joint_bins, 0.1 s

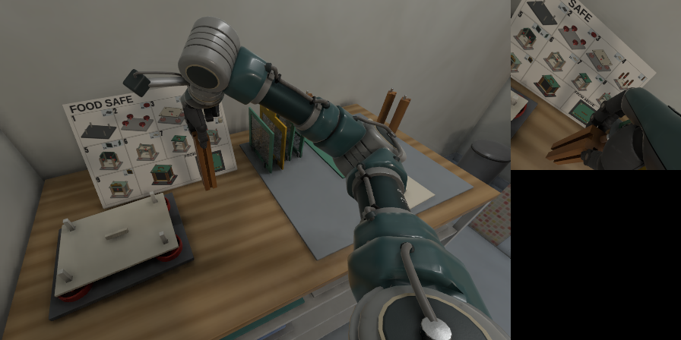R joints 71 55 -43 115 57 -105 55, 532 -238 264, 0 0 -100, 97 -24 0, 18, tips 15 28 124, 23 61 125, 6 61 125, -10 42 56, -22 42 51. Torso joints 688. Base. Head -39 42. Camera 119 -56 566, 57 -47 -67, -63 -78 0

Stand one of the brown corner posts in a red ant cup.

128 129 128 128 128 129 128 9 128 128 128 128 128 128 128 128 128 128 128 128 128 128 128 128 132 142 128 128 128
